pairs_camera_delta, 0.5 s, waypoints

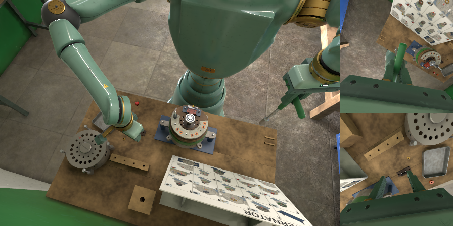R -144 77 704, 0 41 91, -85 -48 21, 58. L 315 -35 502, 0 41 91, -100 6 -3, 14. Base. Camera 1574, 0 -41 -91

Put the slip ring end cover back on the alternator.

R: position x=-188 y=+47 z=+21 rotation rx=-0.1 ry=+5.7 rz=+12.6 | L: position x=+0 y=+0 z=+0 grip=-14 | base forward=+0 left=+0 turn_left=+0.0
